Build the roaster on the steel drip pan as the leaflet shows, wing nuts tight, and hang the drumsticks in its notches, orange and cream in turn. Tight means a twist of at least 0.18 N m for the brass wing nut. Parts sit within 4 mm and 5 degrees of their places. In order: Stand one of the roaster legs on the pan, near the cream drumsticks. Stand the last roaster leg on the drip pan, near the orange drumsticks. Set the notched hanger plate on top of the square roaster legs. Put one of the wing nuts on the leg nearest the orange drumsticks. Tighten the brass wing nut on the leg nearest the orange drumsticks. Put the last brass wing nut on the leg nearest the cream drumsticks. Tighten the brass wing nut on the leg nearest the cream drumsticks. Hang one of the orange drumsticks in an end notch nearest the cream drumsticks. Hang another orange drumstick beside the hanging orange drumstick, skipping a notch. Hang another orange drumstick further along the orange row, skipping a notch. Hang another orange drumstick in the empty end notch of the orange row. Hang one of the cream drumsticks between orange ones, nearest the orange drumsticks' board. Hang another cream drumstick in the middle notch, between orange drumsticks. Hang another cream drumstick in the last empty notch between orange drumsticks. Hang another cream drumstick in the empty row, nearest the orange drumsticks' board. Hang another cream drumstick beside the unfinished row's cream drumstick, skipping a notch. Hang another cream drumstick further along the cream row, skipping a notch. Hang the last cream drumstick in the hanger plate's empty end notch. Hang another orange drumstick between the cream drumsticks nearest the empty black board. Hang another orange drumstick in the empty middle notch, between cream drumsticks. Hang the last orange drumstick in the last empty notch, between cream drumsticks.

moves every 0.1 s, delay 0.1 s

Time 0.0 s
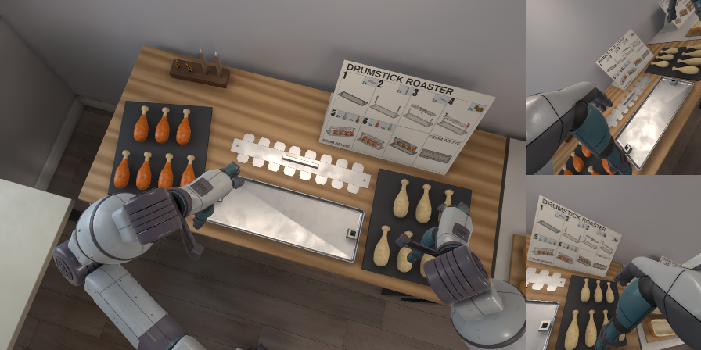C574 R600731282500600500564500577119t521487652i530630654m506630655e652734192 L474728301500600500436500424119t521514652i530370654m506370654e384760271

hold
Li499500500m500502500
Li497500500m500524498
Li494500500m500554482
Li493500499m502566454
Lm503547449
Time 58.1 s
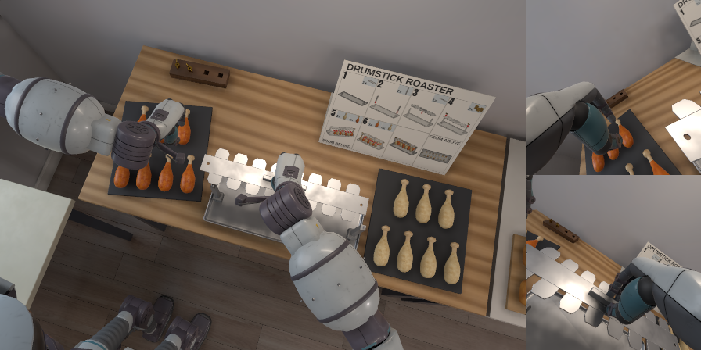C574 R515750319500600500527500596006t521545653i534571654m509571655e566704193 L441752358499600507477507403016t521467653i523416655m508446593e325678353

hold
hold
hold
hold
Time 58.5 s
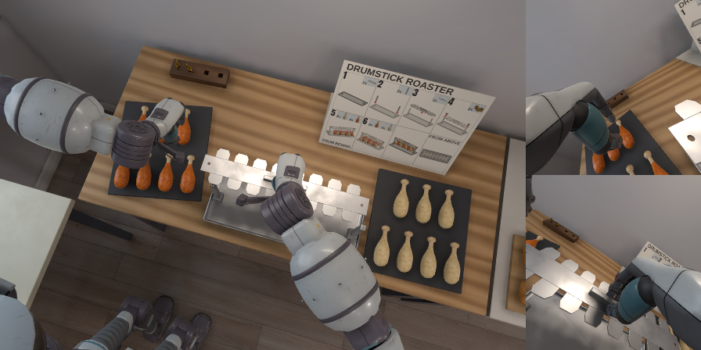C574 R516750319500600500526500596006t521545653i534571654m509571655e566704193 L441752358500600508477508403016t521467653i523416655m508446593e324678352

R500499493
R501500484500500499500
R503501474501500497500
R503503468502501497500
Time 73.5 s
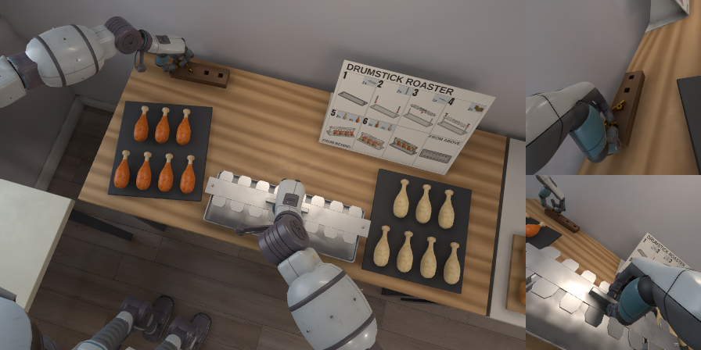C574 R517760306505600502527497596006t521545652i533571654m510571654e565703179 L428797436500600500413500451001t524459634i527428635m509446593e326707352

Lt501496497i501504497m500501496
Li501503498m500500496
Lt501495499i501504499m500500496
Lm500500496
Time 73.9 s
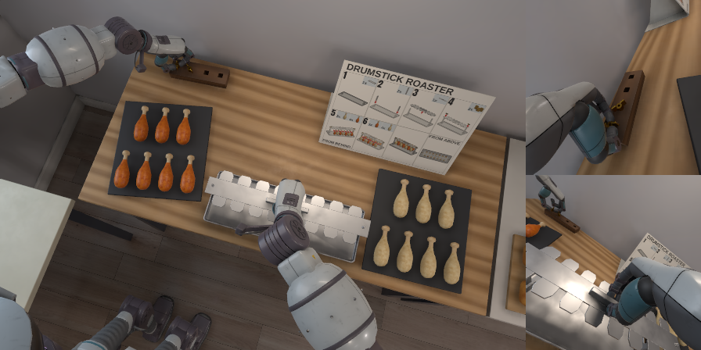C574 R517760306505600502527497596006t521545652i533571654m510571654e565703179 L427797436500600500413500451001t524458632i528428634m509446589e326707352

Lt500495499m500500496
Li500505498m500500496
Lm500500496
hold
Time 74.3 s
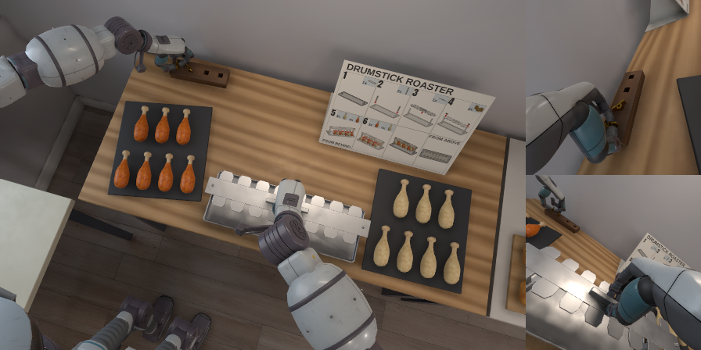C574 R517760306505600502527497596006t521545652i533571654m510571654e565703179 L427797436500600500413500451001t524458633i527428634m509446584e326707352

L500503502t501495498m500500497
L500498501
L501491499m500499498e497490500
L504480495e494483500
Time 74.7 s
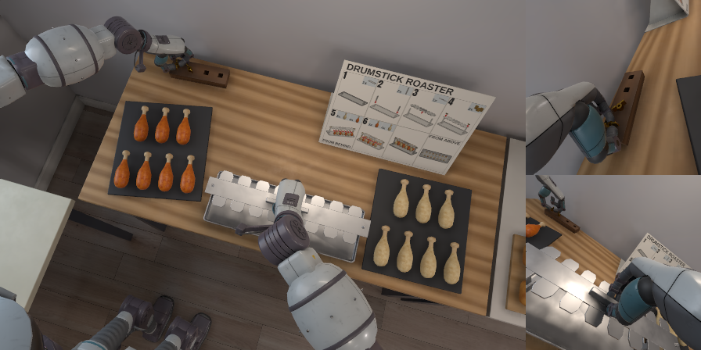C574 R517760306505600502527497596006t521545652i533571654m510571654e565703179 L427796436500600500413499451001t524458633i527428635m509446580e326707352

L508474487e491480500
L512479473500501500500e488479500
L517484461
L518486453499501500500
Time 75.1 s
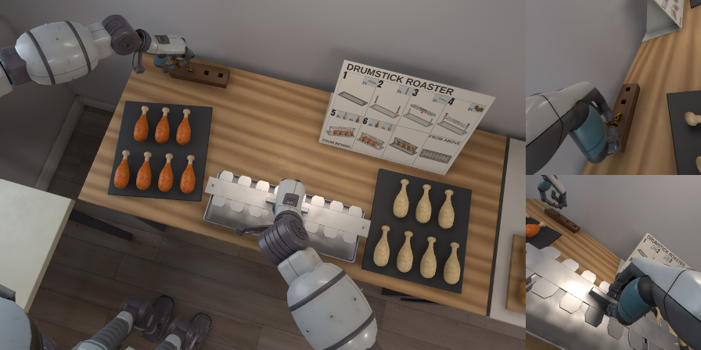C574 R517760306505600502527497596006t521545652i533571654m510571654e565703179 L431786427500600501413500451001t524458633i527428635m509445579e322699352

L519486449
L519486449e492480498
L520486450499501500500e496481499
L520485451
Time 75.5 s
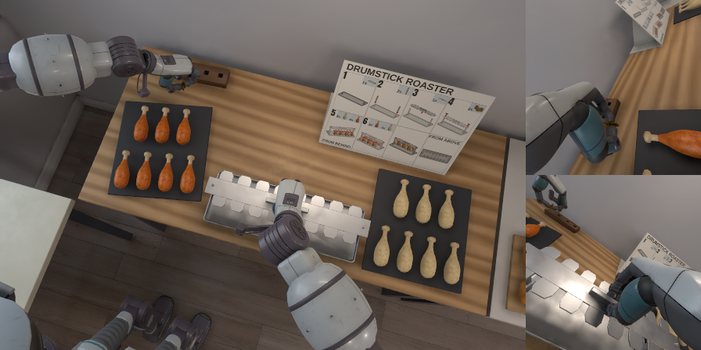C574 R517760306505600502527497596006t521545652i533571654m510571654e565703179 L438779405500600501412501452001t524458633i527428635m509445579e316690351

L518486451499501501500
L517485452499501501500
L517485453e502490500
L517485453499501500500e503490500
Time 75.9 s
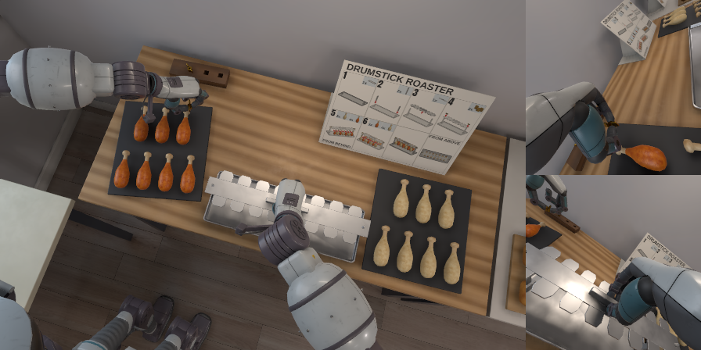C574 R517760306505600502527497596006t521545652i533571654m510571654e565703179 L446772383500600501412500453001t524458633i527428635m509445579e315685350

L516486451e505492501
L515489450e507495502
L515490451499501501500e510496503
L517487451499502500500e514494503
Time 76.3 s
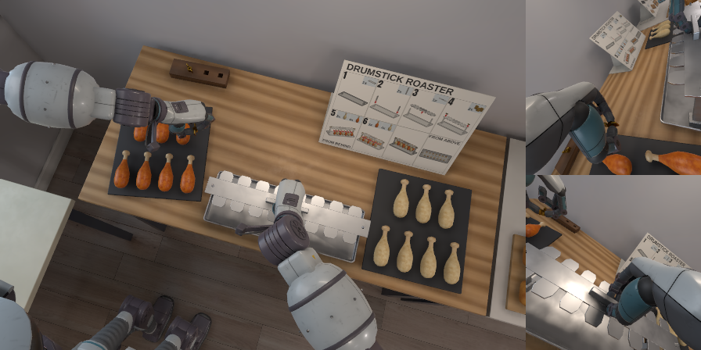C574 R517760306505600502527497596006t521545652i533571654m510571654e565703179 L452766361500600500411500454001t524458633i527428635m509445579e317681351

L518487451e517493504
L519486452e522493504
L519487453500501501500e526494505
L519489455e528494505
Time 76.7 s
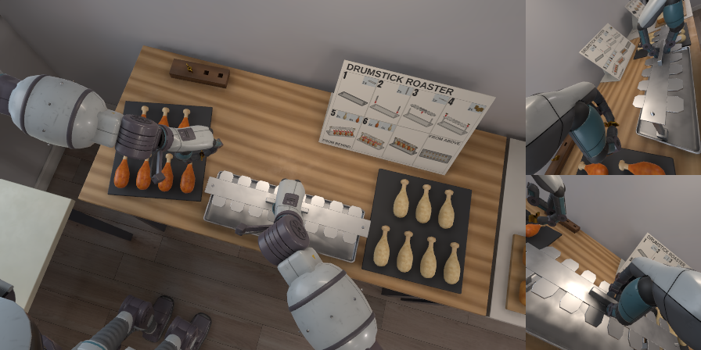C574 R517760306505600502527497596006t521545652i533571654m510571654e565703179 L459759339500600500411501455001t524458633i527428635m509445579e324679352

L517495458e528497505
L511504475e519502503
L505514492499501500500e507508502
L501513501
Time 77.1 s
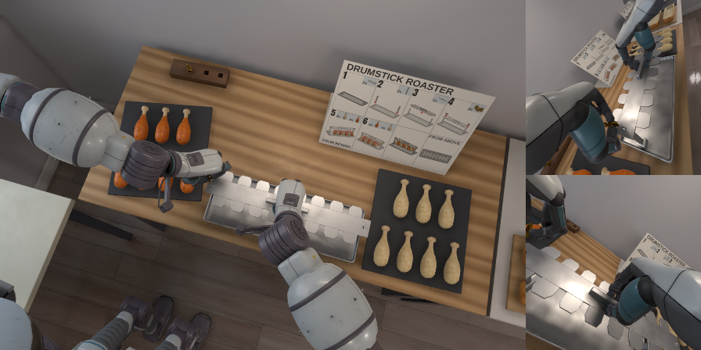C574 R517760306505600502527497596006t521545652i533571654m510571654e565703179 L465758324500600501410500456001t524458633i527428635m509445579e335678354

hold
hold
hold
L504502497
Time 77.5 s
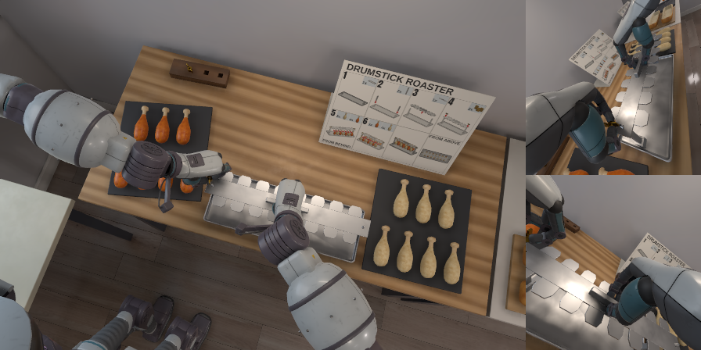C574 R517760306505600502527497596006t521545652i533571654m510571654e565703179 L464760325500600500410500456001t524458633i527428635m509445579e335680354

L505503494
L505505494
L504505496
L503504498
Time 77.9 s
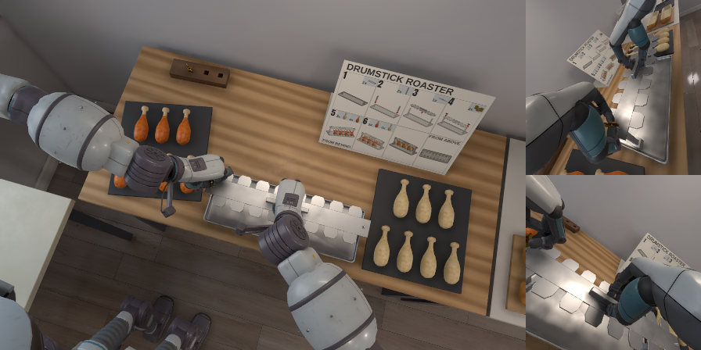C574 R517760306505600502527497596006t521545652i533571654m510571654e565703179 L466761322500600500410500456001t524458633i527428635m509445579e338680355

hold
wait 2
L501502501
L500504501
L500504501
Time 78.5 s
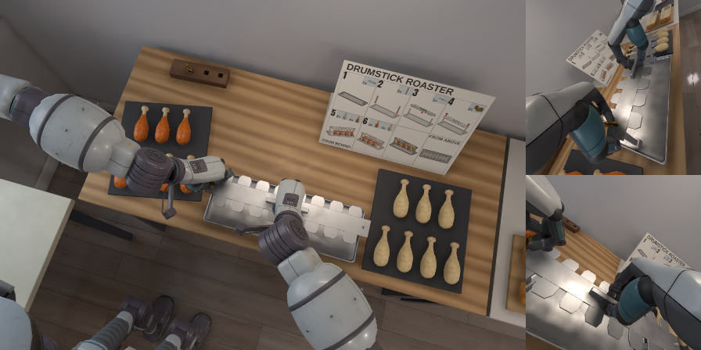C574 R517760306505600502527497596006t521545652i533571654m510571654e565703179 L466762321500600500410500456001t524458633i527428635m509445579e338681355

L500504501
L501503501
L501503501
R502500502500500500500 L501501502
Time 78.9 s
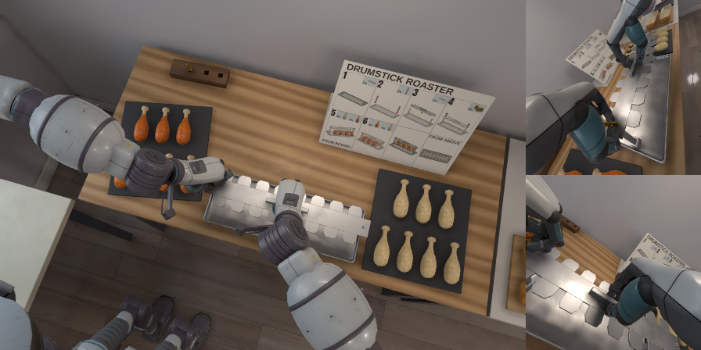C574 R517760306505600502527497596006t521545652i533571654m510571654e565703179 L465763321500600500410500456001t524458633i527428635m509445579e338682355

hold
R501501502
hold
hold
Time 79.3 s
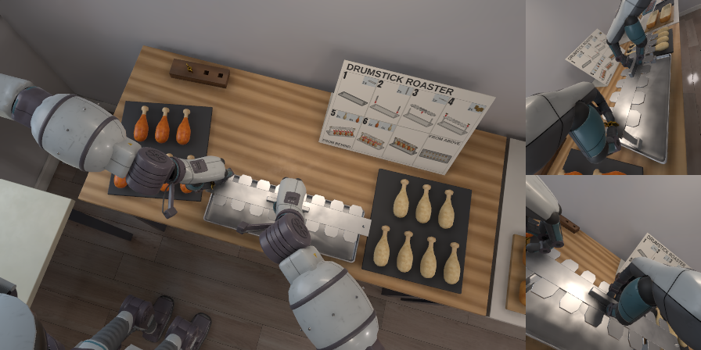C574 R518759307505600502527497596006t521545652i533571654m510571654e565703179 L466763322500600500410500456001t524458633i527428635m509445579e338682355

L500501499
hold
L501501500
hold
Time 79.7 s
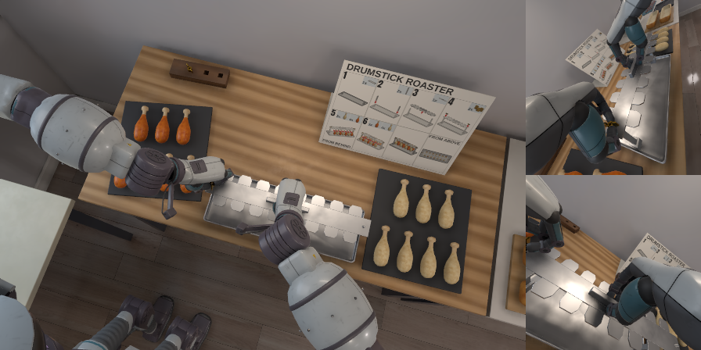C574 R518759306505600502527497596006t521545652i533571654m510571654e565703179 L466763321500600500410500456001t524458633i527428635m509445579e338682355

L501500499
hold
L501502500
L500503500t501496499m500499499
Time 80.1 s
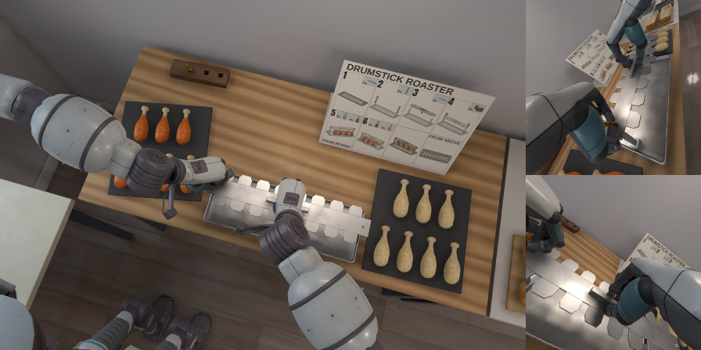C574 R518759306505600502527497596006t521545652i533571654m510571654e565703179 L466762321500600500410500456001t524458633i527428635m509445579e338682355

L500504500
L499505500
R500499500 L500499500
hold
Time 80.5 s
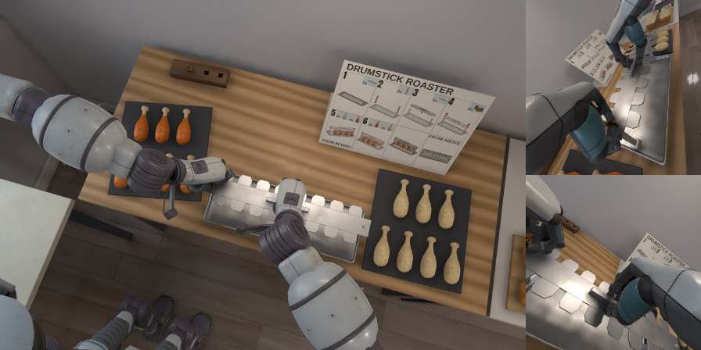C574 R517759306505600502527497596006t521545652i533571654m510571654e565703179 L466763321500600500410500456001t524458633i527429635m509444579e338682355

hold
hold
hold
hold
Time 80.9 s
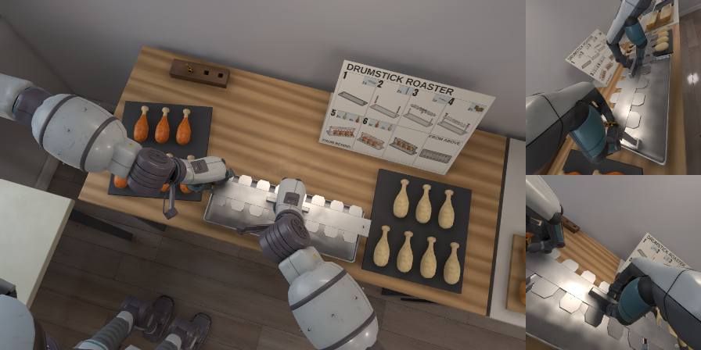C574 R518759306505600502527497596006t521545652i533571654m510571654e565703179 L466763321500600500410500456001t524458633i527429635m509444578e338682355

R500503500 L498498503
R500508500 L496495506
R500511500 L494495508
R500514500 L494499509
